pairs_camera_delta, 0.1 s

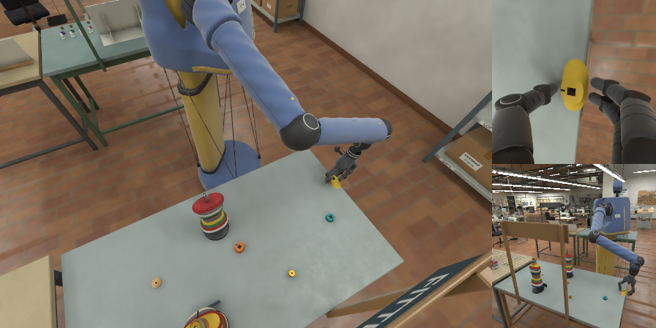R 449 72 1234, -20 64 74, 87 -24 44, 57, tips 0 -41 177, 15 39 178, -15 39 178. Base. Camera 1076, -1 -57 -82

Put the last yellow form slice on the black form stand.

position x=+0 y=+1 z=+0 rotation rx=+0.0 ry=-0.1 rz=+0.0 grip=+1 thumb thumb_x=+0 thumb_y=+0 thumb_z=+0 index index_x=+0 index_y=+0 index_z=+0 middle middle_x=+0 middle_y=+0 middle_z=+0 | base forward=+0 left=+0 turn_left=+0.0
